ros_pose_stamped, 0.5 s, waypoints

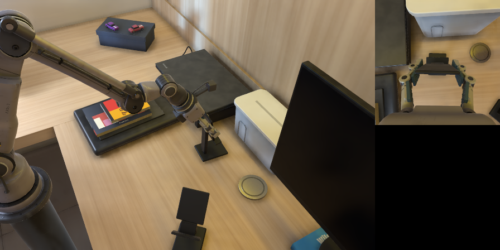R 569 -30 131, 57 -4 -82, -9 -100 -1, 69. Camera 174 -624 839, 33 62 -71, 89 -47 1
pose: {position: {x: 0.5693, y: -0.0296, z: 0.1312}, orientation: {x: 0.953, y: -0.042, z: 0.301, w: 0.010}}
gripper: {position: 0.0689}

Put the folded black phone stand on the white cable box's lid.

pose: {position: {x: 0.5768, y: -0.0399, z: 0.2011}, orientation: {x: 0.953, y: -0.042, z: 0.301, w: 0.010}}
gripper: {position: 0.0595}
